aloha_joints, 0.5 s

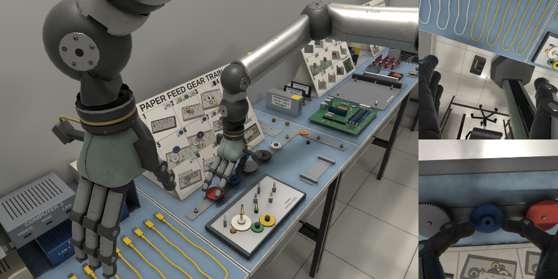R joints 91 22 -111 89 -67 2 77, 547 -100 824, 1 4 -100, 19 98 4, 32, tips 0 -26 128, 23 102 130, 0 24 131, -23 102 129. L joints -18 145 18 113 -56 42 -125, 474 341 1121, 0 0 -100, 0 -100 0, 126, tips 0 76 145, 23 -74 147, 0 -74 147, -23 -74 147. Torso joints 725. Base. Camera 233 533 1426, 44 -71 -55, -87 -49 -5
[-0.311, 2.534, 0.321, 1.970, -0.975, 0.739, -2.183, 1.00, 0.000, 0.076, 0.145, 0.023, -0.074, 0.147, 0.000, -0.074, 0.147, -0.023, -0.074, 0.147, 1.588, 0.386, -1.939, 1.546, -1.169, 0.032, 1.350, 0.25, 0.000, -0.026, 0.128, 0.023, 0.102, 0.130, 0.000, 0.024, 0.131, -0.023, 0.102, 0.129, 0.725, 0.000, 0.000, 0.000]

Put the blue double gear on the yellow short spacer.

[-0.311, 2.534, 0.321, 1.970, -0.975, 0.739, -2.183, 1.00, 0.000, 0.076, 0.145, 0.023, -0.074, 0.147, 0.000, -0.074, 0.147, -0.023, -0.074, 0.147, 1.577, 0.382, -1.942, 1.537, -1.160, 0.026, 1.344, 0.24, 0.000, -0.024, 0.129, 0.023, 0.102, 0.129, 0.000, 0.022, 0.131, -0.023, 0.102, 0.130, 0.725, 0.000, 0.000, 0.000]
